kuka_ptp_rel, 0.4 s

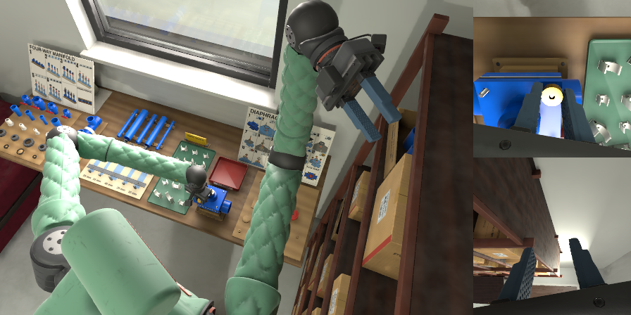R joints 86 -10 -2 106 40 90 73, 423 -305 1091, -63 -76 -13, 4 -20 98, 40. L joints 66 50 -98 121 -118 76 68, 574 179 115, 0 0 -100, 14 99 0, 24. Torso joints 844. Base. Camera 46 -250 1482, 49 23 -84, 44 -90 1

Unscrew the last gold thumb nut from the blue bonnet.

R: PTP_REL {A1 0.05, A2 -0.01, A3 -0.01, A4 -0.06, A5 -0.01, A6 0.01, A7 0.00}
L: PTP_REL {A1 -5.06, A2 0.22, A3 6.05, A4 0.07, A5 -1.45, A6 3.14, A7 46.90}
L: GRIP(14.8)
